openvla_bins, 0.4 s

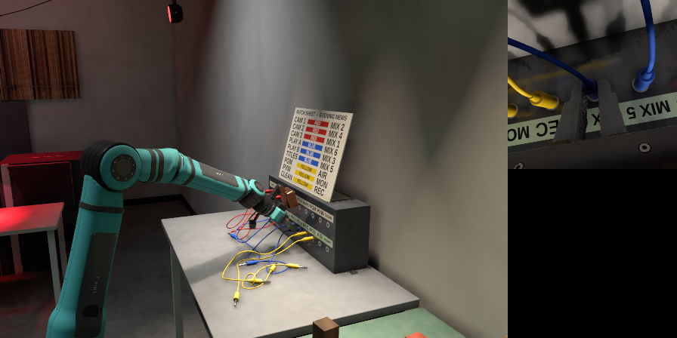R 144 221 1522, 71 60 38, -34 -19 92, 13. Camera 604, -1 -98 -20

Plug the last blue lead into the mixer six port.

126 128 126 128 128 128 0
